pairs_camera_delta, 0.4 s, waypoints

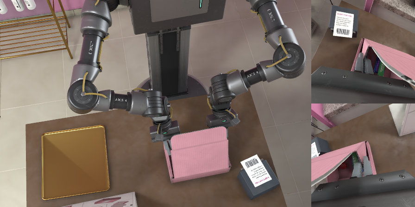R 60 185 1517, 25 83 50, -97 24 9, 6. L 266 145 1527, 14 86 50, -96 24 -14, 2. Base. Camera 2391, -4 -45 -89

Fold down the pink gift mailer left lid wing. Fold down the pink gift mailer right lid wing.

R: position x=-4 y=-2 z=+29 rotation rx=-13.0 ry=-1.1 rz=-4.7 grip=-5 | L: position x=+3 y=-3 z=+31 rotation rx=-11.4 ry=+6.8 rz=+1.3 grip=-2
